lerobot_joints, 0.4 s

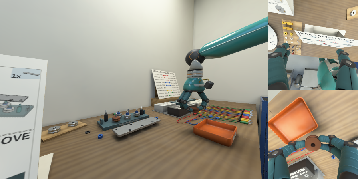R joints 93 123 -93 116 104 -75 -46, 298 -518 89, 0 0 -100, 55 84 0, 31, tips 0 -27 130, 12 21 131, -12 22 131. L joints 132 69 -84 71 -65 115 -55, 487 283 377, 0 0 -100, 0 -100 0, 126, tips 0 75 145, 12 -74 147, -12 -74 147. Torso joints 463. Base. Head -41 2. Camera 175 -60 200, 75 -66 -4, -66 -75 0
{"right_j1.pos": 93.3, "right_j2.pos": 123.4, "right_j3.pos": -92.7, "right_j4.pos": 116.4, "right_j5.pos": 103.8, "right_j6.pos": -74.5, "right_j7.pos": -46.3, "right_grip.pos": 25, "right_thumb_x.pos": 0.0, "right_thumb_y.pos": -26.8, "right_thumb_z.pos": 129.7, "right_index_x.pos": 11.5, "right_index_y.pos": 20.7, "right_index_z.pos": 131.0, "right_middle_x.pos": -11.5, "right_middle_y.pos": 22.4, "right_middle_z.pos": 130.9, "left_j1.pos": 131.5, "left_j2.pos": 68.8, "left_j3.pos": -83.6, "left_j4.pos": 70.8, "left_j5.pos": -64.8, "left_j6.pos": 114.6, "left_j7.pos": -55.2, "left_grip.pos": 100, "left_thumb_x.pos": 0.0, "left_thumb_y.pos": 75.1, "left_thumb_z.pos": 145.4, "left_index_x.pos": 11.5, "left_index_y.pos": -74.1, "left_index_z.pos": 146.5, "left_middle_x.pos": -11.5, "left_middle_y.pos": -74.1, "left_middle_z.pos": 146.5, "t1.pos": 463.1, "forward.pos": 0.0, "left.pos": 0.0, "turn_left.pos": 0.0, "pan.pos": -41.3, "tilt.pos": 2.1}

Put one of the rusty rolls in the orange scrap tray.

{"right_j1.pos": 90.6, "right_j2.pos": 136.2, "right_j3.pos": -98.9, "right_j4.pos": 121.4, "right_j5.pos": 102.4, "right_j6.pos": -69.4, "right_j7.pos": -71.2, "right_grip.pos": 13, "right_thumb_x.pos": 0.0, "right_thumb_y.pos": -18.5, "right_thumb_z.pos": 126.6, "right_index_x.pos": 11.5, "right_index_y.pos": 13.7, "right_index_z.pos": 128.0, "right_middle_x.pos": -11.5, "right_middle_y.pos": 14.4, "right_middle_z.pos": 127.8, "left_j1.pos": 131.5, "left_j2.pos": 68.7, "left_j3.pos": -83.6, "left_j4.pos": 70.6, "left_j5.pos": -64.9, "left_j6.pos": 114.6, "left_j7.pos": -55.3, "left_grip.pos": 100, "left_thumb_x.pos": 0.0, "left_thumb_y.pos": 75.1, "left_thumb_z.pos": 145.4, "left_index_x.pos": 11.5, "left_index_y.pos": -74.1, "left_index_z.pos": 146.5, "left_middle_x.pos": -11.5, "left_middle_y.pos": -74.1, "left_middle_z.pos": 146.5, "t1.pos": 463.0, "forward.pos": 0.0, "left.pos": 0.0, "turn_left.pos": 0.0, "pan.pos": -41.2, "tilt.pos": 2.1}
